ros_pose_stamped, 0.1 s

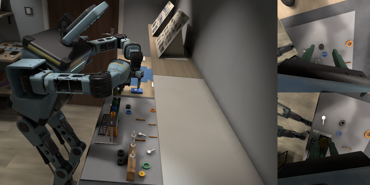R 363 95 181, -18 21 -96, 76 66 0, 28. L 430 273 161, 0 0 -100, 97 -26 0, 60. Base. Camera 692 -1065 831, -15 87 -47, 97 21 8
right_pose: {position: {x: 0.3632, y: 0.0950, z: 0.1805}, orientation: {x: -0.411, y: -0.901, z: -0.057, w: 0.126}}
right_gripper: {position: 0.0282}
left_pose: {position: {x: 0.4298, y: 0.2730, z: 0.1613}, orientation: {x: 0.793, y: 0.609, z: -0.002, w: 0.001}}
left_gripper: {position: 0.0601}
base: {forward: 0.0000, left: 0.0000, turn_left: 0.000}

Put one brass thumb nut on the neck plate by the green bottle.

right_pose: {position: {x: 0.3650, y: 0.0944, z: 0.1765}, orientation: {x: -0.411, y: -0.902, z: -0.057, w: 0.122}}
right_gripper: {position: 0.0001}
base: {forward: -0.0002, left: -0.0001, turn_left: 0.000}
